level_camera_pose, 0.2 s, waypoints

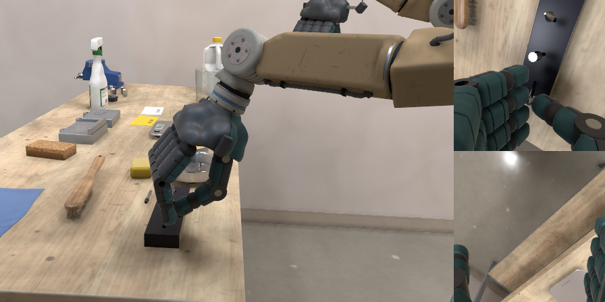R 278 113 1198, 0 100 0, -71 0 -70, 156, tips 0 -96 181, 43 93 184, 14 93 184, -14 93 184, -43 93 184. L -69 302 620, -42 91 -3, 87 41 26, 2, tips 0 17 179, 43 -11 183, 14 -11 183, -14 -11 183, -43 -11 183. Camera 388, 2 32 95, 100 -6 0
R569528549500600500429500430156t500500500i500500500m500500500r500500500l500500500 L483576405458591497587541526002t500500500i500500500m500500500r500500500l500500500

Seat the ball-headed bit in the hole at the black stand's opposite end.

R570528549500600500429500430156 L482575405464593494589537526000t500489495i500505498m500505498r500505498l500505498
